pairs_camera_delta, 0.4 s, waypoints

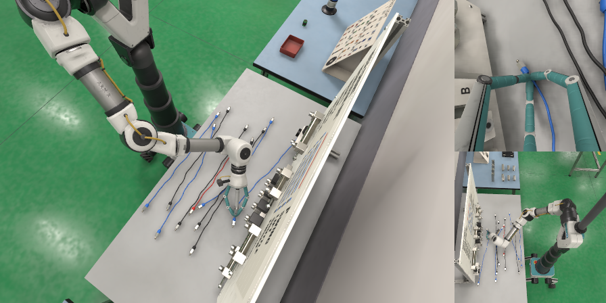R 34 266 1005, -5 93 37, 2 -37 93, 0, tips 0 -5 197, 6 2 198, -6 2 198. Base. Camera 1038, 2 -39 -92

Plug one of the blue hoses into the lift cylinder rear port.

position x=+1 y=+1 z=-1 grip=+16 thumb thumb_x=+0 thumb_y=+14 thumb_z=-6 index index_x=-21 index_y=-11 index_z=-10 middle middle_x=+21 middle_y=-11 middle_z=-10 | base forward=+0 left=+0 turn_left=+0.0
